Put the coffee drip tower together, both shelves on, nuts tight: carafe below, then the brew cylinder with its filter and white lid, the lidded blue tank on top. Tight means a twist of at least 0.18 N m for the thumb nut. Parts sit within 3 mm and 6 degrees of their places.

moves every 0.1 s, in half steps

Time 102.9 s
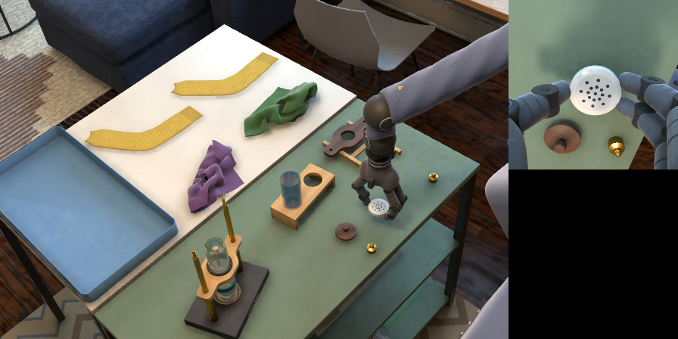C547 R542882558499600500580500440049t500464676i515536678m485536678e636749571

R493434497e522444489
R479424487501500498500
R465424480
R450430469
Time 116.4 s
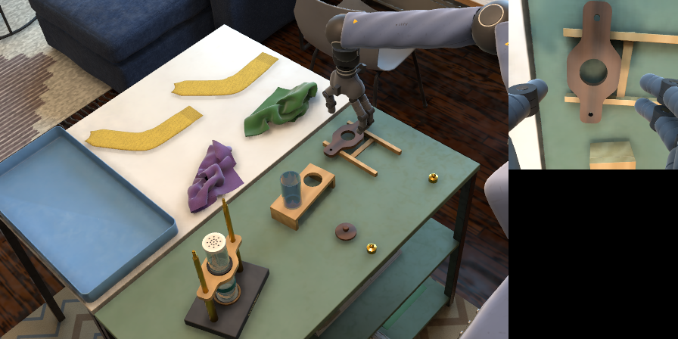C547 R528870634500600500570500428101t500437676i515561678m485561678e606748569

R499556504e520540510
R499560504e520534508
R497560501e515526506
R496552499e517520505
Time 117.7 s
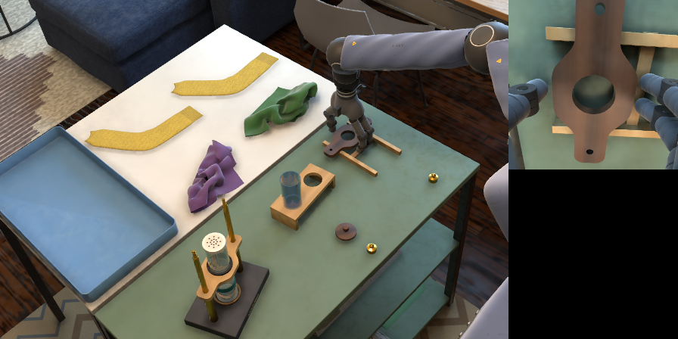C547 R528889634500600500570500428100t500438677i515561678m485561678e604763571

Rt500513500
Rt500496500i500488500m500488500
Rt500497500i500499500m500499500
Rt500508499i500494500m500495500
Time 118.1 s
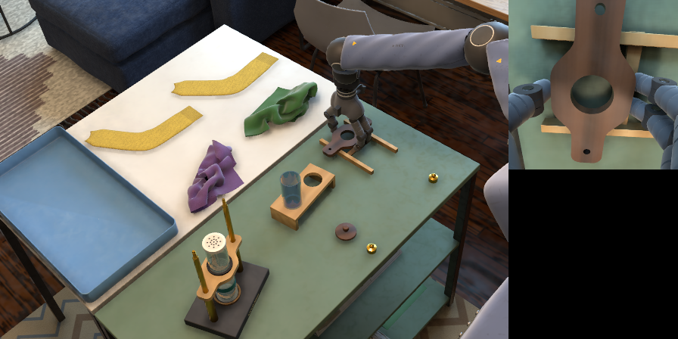C547 R528889634500600500570500428083t500443677i515549678m485548678e604763571

Rt500521498i500488499m500488499
Rt500526497i500481498m500481498
Rt500525496i500478497m500478497
Ri500477497
hold
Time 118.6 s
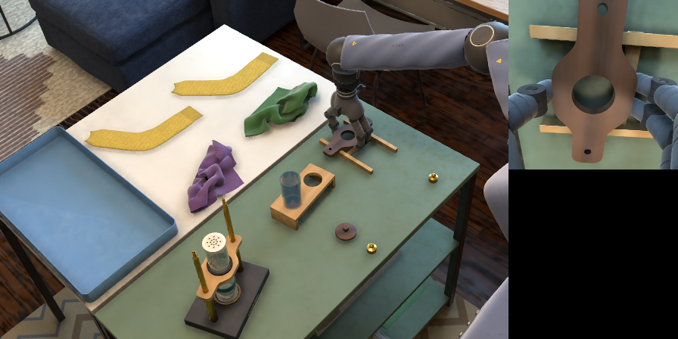C547 R528889634500600500570500428077t500449676i515548678m485547678e604763571

Rt500525496
hold
R497502501
R497498501
R497490501
R497482501
R497478501
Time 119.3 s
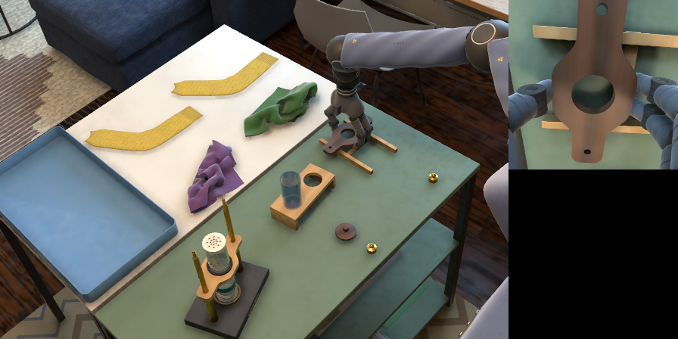C547 R528886634500600500570500428076t500449676i515548678m485547678e604761571

R495472502
R495466502
R497450501
R499434502
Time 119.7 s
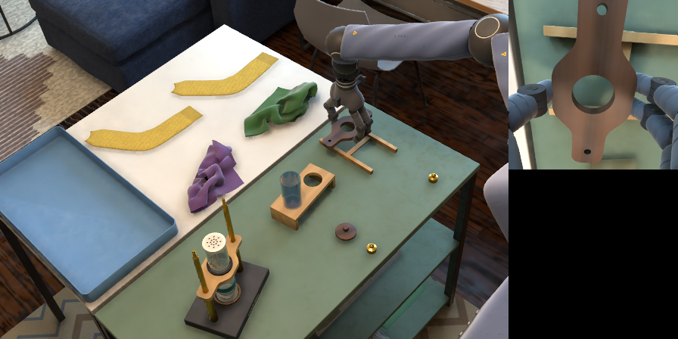C547 R528878634500600500570500428076t500449676i515548678m485547678e606756570

R496420500
R491412494499498497500
R481414482
R474420468498498499500e522432489
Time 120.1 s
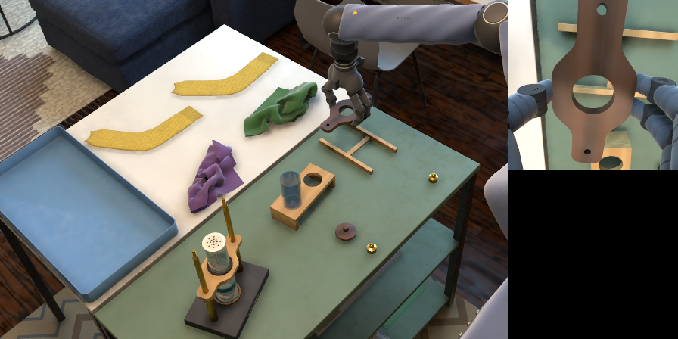C547 R526859632500600501570500429076t500449676i515548678m485547678e607746569

R470426458498496499500e524434488
R468430451
R466436445499496497500
R462438444498494499500
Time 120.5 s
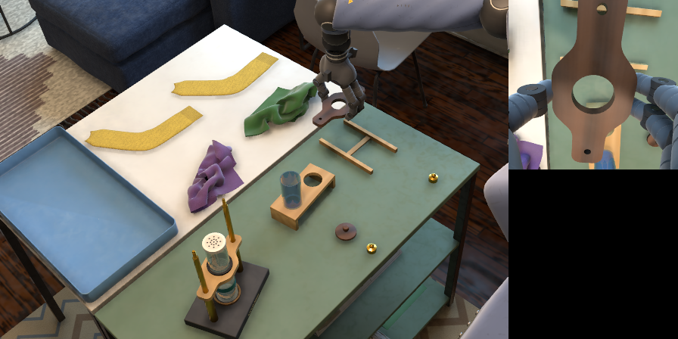C547 R520843622500600501572500431076t500449676i515548678m485547678e608734566

R461438441498494499500e512436481
R462440439498494499500e506424474
R459438441e505432476
R458438442498496499500e506444479
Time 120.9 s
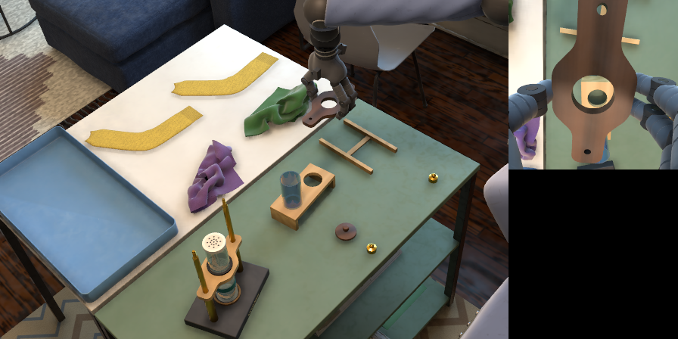C547 R513829608500600501575500434076t500449676i515548678m485547678e606722562

R460438443498494499500e501430470
R463442442498494499500e500428468
R461440441500496500500e503440471
R459440441498496499500
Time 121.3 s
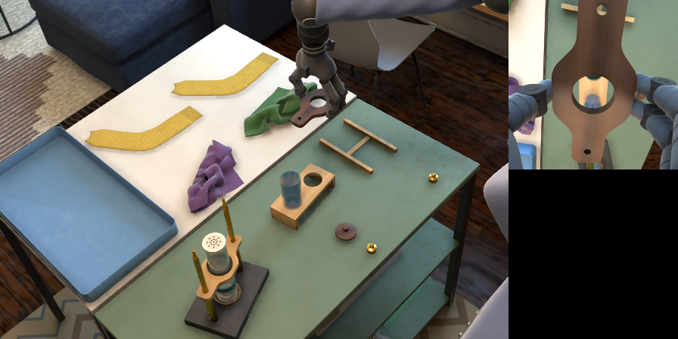C547 R505816595500600501577500436076t500449676i515548678m485547678e602710556

R458442442498494499500e496440466
R457446440498494499500e491430458
R453452434500494500500e491440462
R450462431500494500500
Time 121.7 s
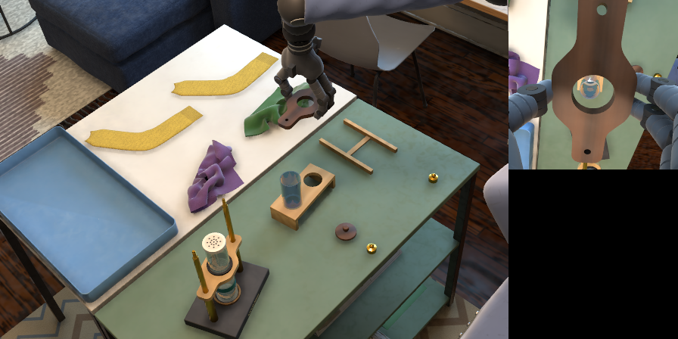C547 R496803582500600501580500440076t500449676i515548678m485547678e596699548

R447474427498494499500
R446484425498492499500
R442494423498492499500
R440498424498494499500
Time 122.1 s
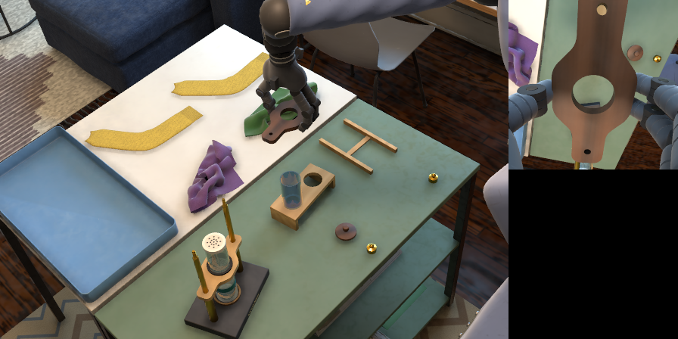C547 R485798565500600500583500444076t500449676i515548678m485547678e588696543

R438502423498494499500e471482475
R438502423500492500500
R440500424500492500500e469470464
R441500427500492500500e468464455
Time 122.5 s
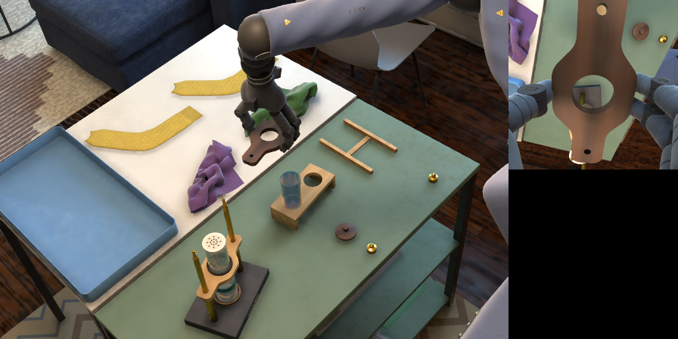C547 R472798549501600501586500449076t500449676i515548678m485547678e577693537

R441502427498492499500e467472459
R441504427497494501500e468484468
R441502427499494502500
R442502425500492500500
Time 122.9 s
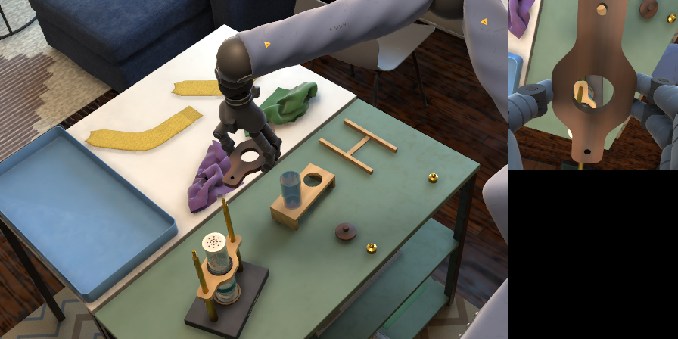C547 R460798532501600500588500453076t500449676i515548678m485547678e566691528

R442502423500492500500
R440502424498494499500
R440502424498494499500
R439508426500492500500
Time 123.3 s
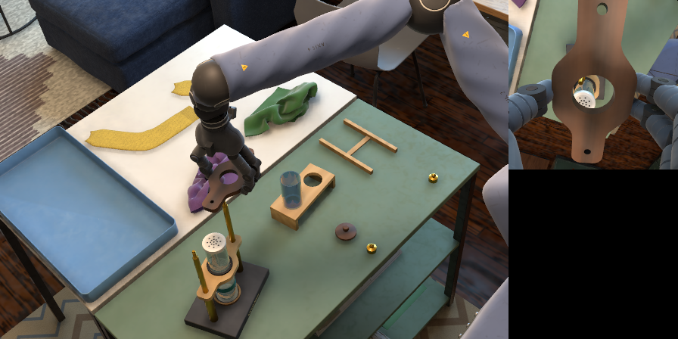C547 R448797515501600500591499458076t500449676i515548678m485547678e554691520

R439512426499492502500
R442520429499494502500
R457534446500496500500e468504472
R474544464500496500500e481508488
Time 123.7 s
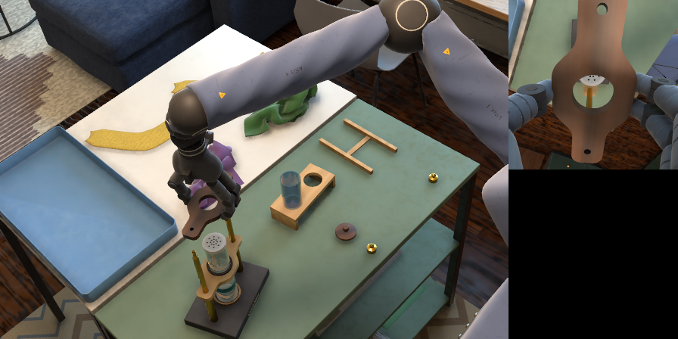C547 R437801501501600501593499462076t500449676i515548678m485547678e543694512

R488544482e496510505
R497536497e506506511
R499520502
hold
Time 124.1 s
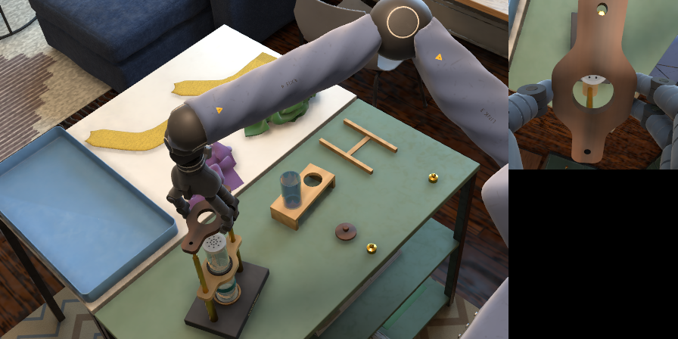C547 R436808498501600500593499463076t500449676i515548678m485547678e541698512

hold
R499506502
R499510502
R499512502500502500500
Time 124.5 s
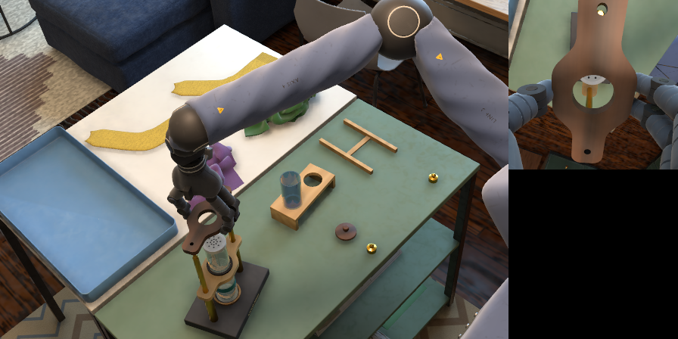C547 R436809498501600500593499463076t500449676i515548678m485547678e541698513

R497512501
R497510501
R500508500
R500508500
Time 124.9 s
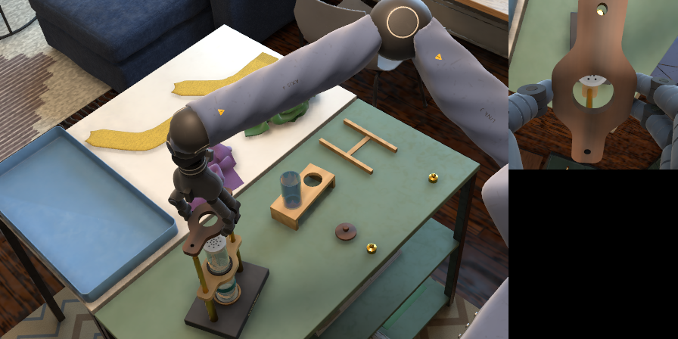C547 R436810498501600501593500462076t500449676i515548678m485547678e541699514

hold
hold
hold
R497504503
R496506505
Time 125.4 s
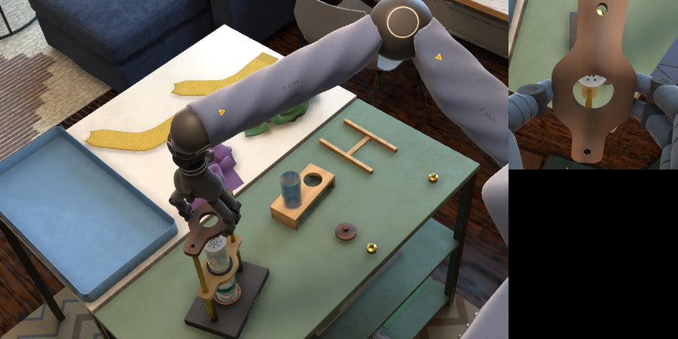C547 R436811498501600501593500462076t500449676i515548678m485547678e541699514

R495506502
R495506502
hold
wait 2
R497504501
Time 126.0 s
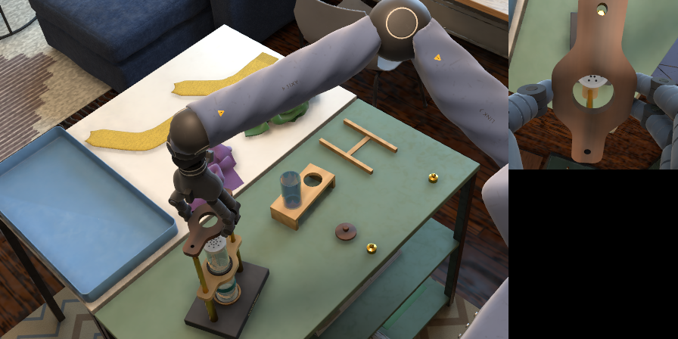C547 R436811498501600501593500462076t500449676i515548678m485547678e541700514

R497506501
hold
R497506501
hold
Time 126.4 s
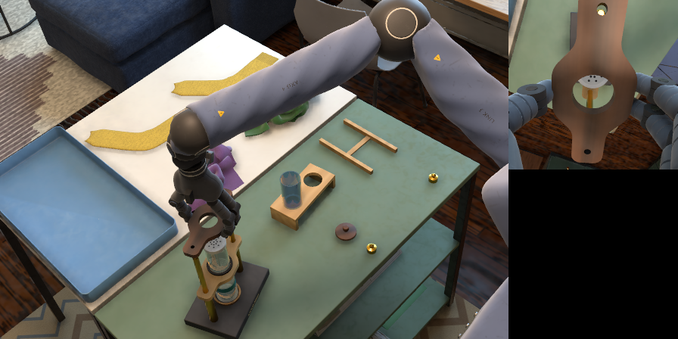C547 R436812498501600501593500462076t500449676i515548678m485547678e541700514

R497506501
hold
R497506501
R497506501
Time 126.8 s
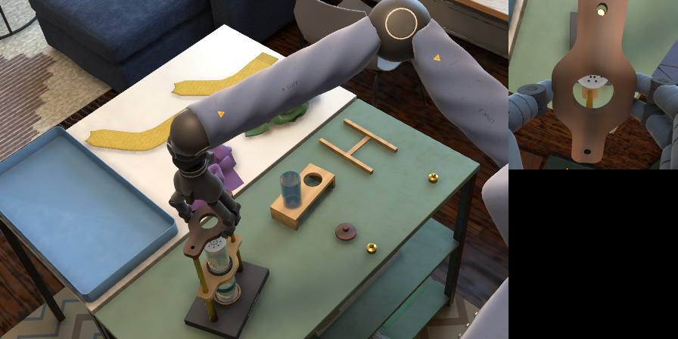C547 R436812498501600501593500462076t500449676i515548678m485547678e541700514

R497508501
R497508501
R497508501
R497510503
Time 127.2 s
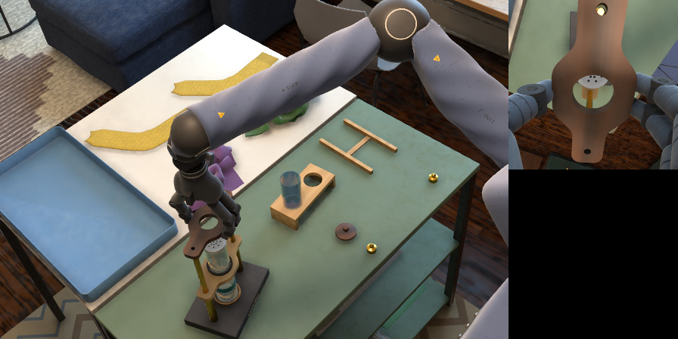C547 R436813498501600501593500462076t500449676i515548678m485547678e540700514

R497502503
hold
hold
hold
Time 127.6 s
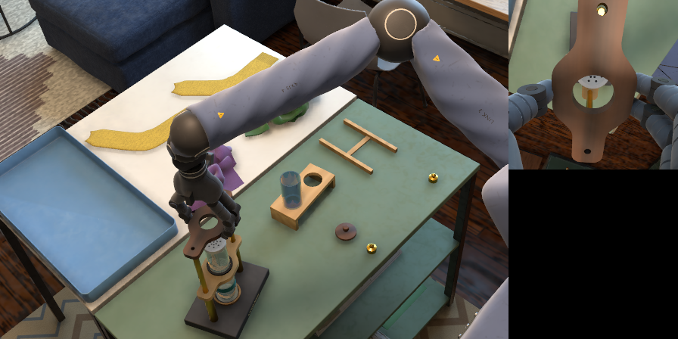C547 R436813498501600501593500462076t500449676i515548678m485547678e540700514

hold
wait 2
R497504501498500499500
hold
hold
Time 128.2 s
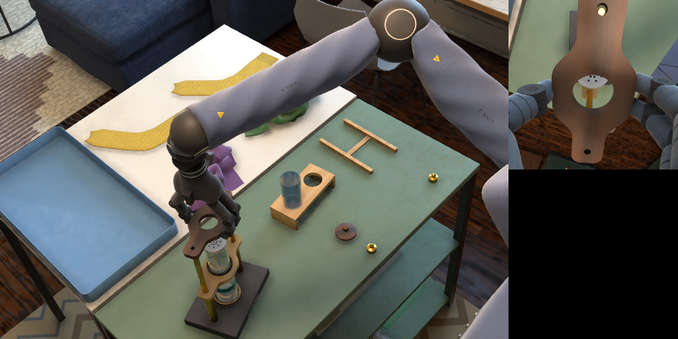C547 R436813498501600500593499463076t500449676i515548678m485547678e540701515

R497506501
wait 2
R497504501
hold
R499506502
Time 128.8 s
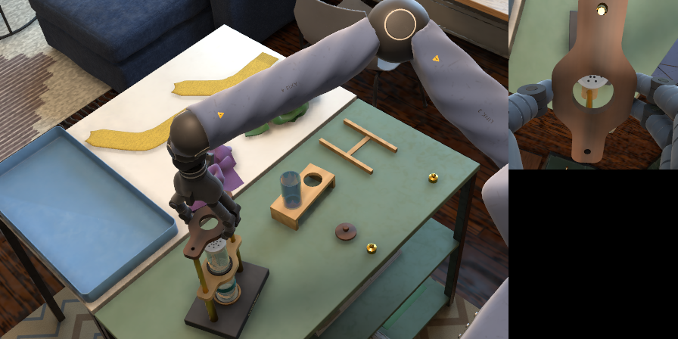C547 R436813498501600500593499462076t500449676i515548678m485547678e540701515

R499508502
hold
R499506504
R497508503
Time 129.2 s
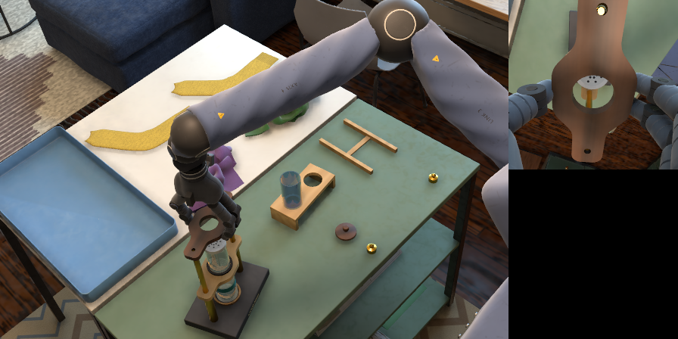C547 R436814498501600500593499463076t500449676i515548678m485547678e540701515

R497510501
R499510502
R499508504
R499508504
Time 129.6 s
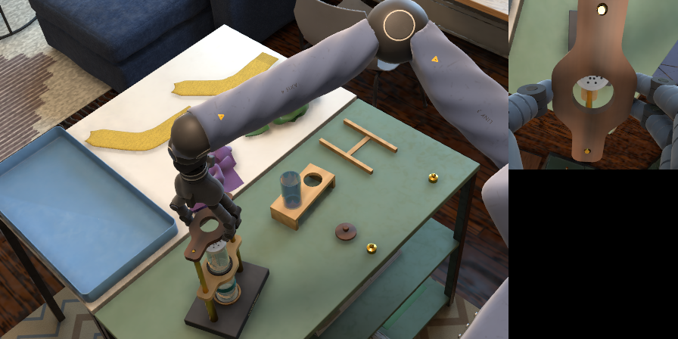C547 R436815498501600500593499463076t500449676i515548678m485547678e540702515

R499510504
R499510502
R499510502
R497510503
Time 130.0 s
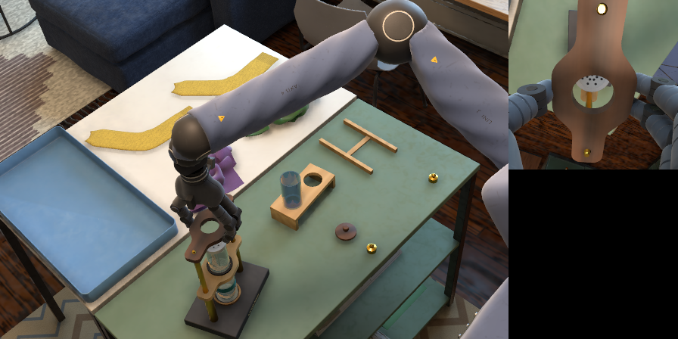C547 R436817498501600500593499463076t500449676i515548678m485547678e540703516

R497510503
R497510501
R499508502
R497506501
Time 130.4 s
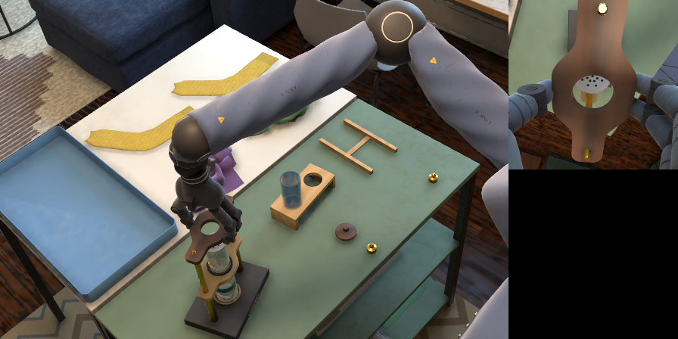C547 R436818498501600500593499463076t500449676i515548678m485547678e540703516

R497506503
R497508503
R499508502
R499508502
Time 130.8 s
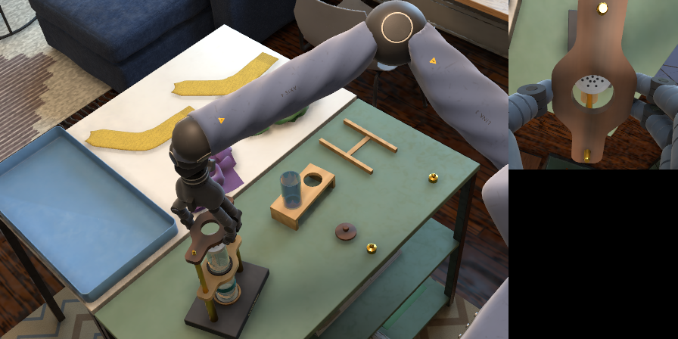C547 R436818498501600500593499463076t500448676i515548678m485547678e539704516

R497510501500500500500
R497504501
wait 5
Rt500518498i500485498m500485498
Rt500505500i500495500m500496500
Rt500499500i500501500m500501500
Rt500498500i500502500m500502500
Rt500497500i500503500m500503500
Rt500496500i500505500m500505500
Rt500492500i500509500m500510500
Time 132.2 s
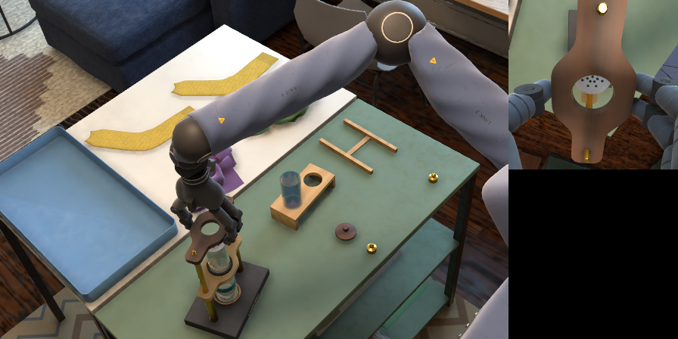C547 R436818498501600500593499463084t500444677i515551678m485551678e540704516

Rt500495500i500507500m500508500
Rt500498500
hold
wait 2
R497496501
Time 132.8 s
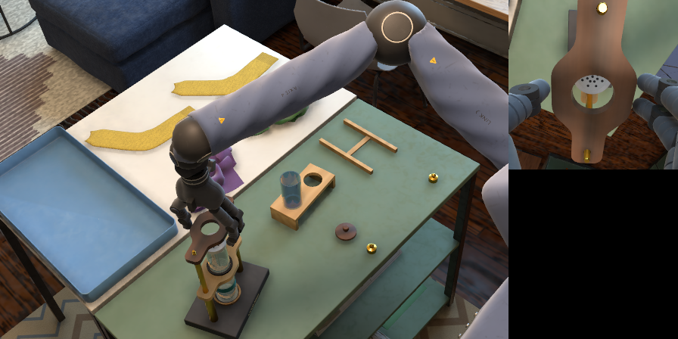C547 R436818498501600500593499463096t500440677i515558678m485558678e540704516

R497488501
R497476501
R497468501
R497462503
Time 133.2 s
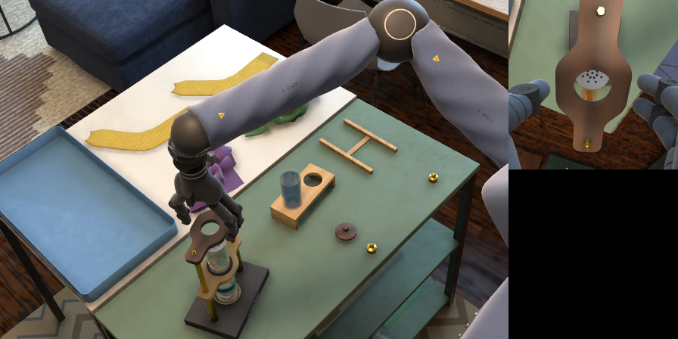C547 R436813498501600500593499463096t500440677i515558678m485558678e541701515

R497464501
R497478501
hold
hold
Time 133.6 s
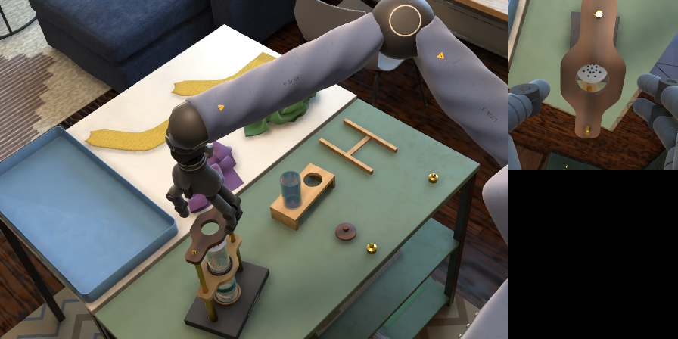C547 R436807498501600500593499463096t500440677i515558678m485558678e542698514

hold
R512498503500498500500t500506500i500496500m500496500
R532490502500496500500t500513500i500488500m500488500
R553482502500494500500i500488500m500488500
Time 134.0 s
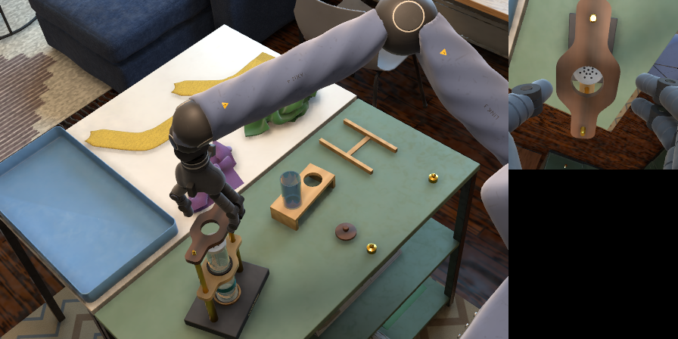C547 R439806498500600500593500464087t500445677i515554678m485554678e545696515

R568484503500492500500t500511500i500488500m500488500
R579498512498490499500t500511500i500488500m500488500
R584518523498486499500t500511500i500488500m500488500e583476546
R583534529498482499500t500512500i500488500m500488500
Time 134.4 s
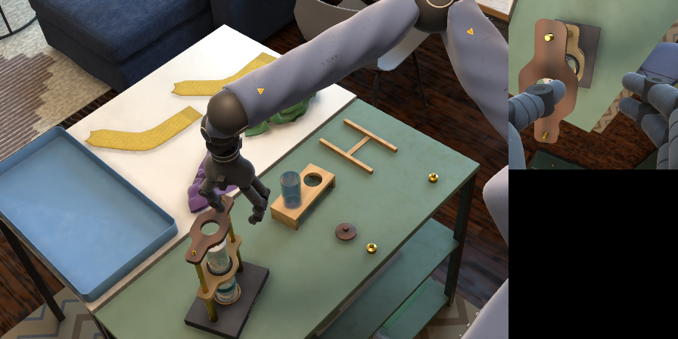C547 R456805500500600500596501471057t500459677i515539678m485539678e560692525

R581542528498480499500t500503500i500498500m500498500
R579544529499480497500t500510498i500492499m500492499
R575546532499482497500t500501500i500499500m500499500
R576546530499482497500t500510498i500492499m500492499e569498536
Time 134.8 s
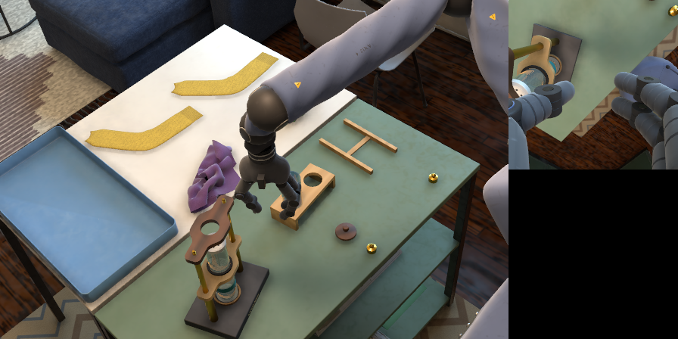C547 R474814507500600500599500486040t500469676i515531678m485532678e574693535

R579546529500482500500t500500501i500498500m500498500e573496533
R579544527500480500500t500506499i500495499m500495499
R579546527499480497500t500497501i500501500m500500501
R579546527499482497500
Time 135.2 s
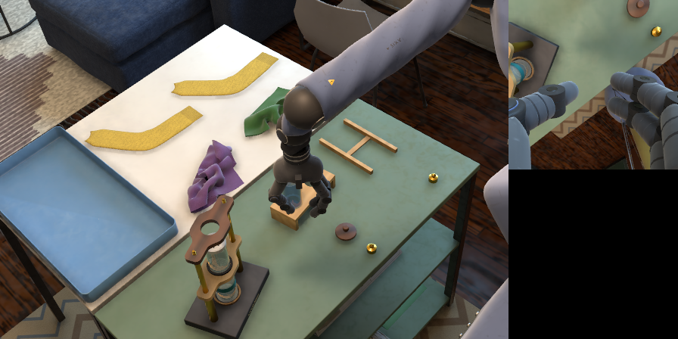C547 R493823513500600500600500500033t500472676i515528677m485528677e588696543

R579546529501482498500t500497501e576502526
R579546527500482500500m500501500e577502524
R579548527500482500500
R579550529501480498500
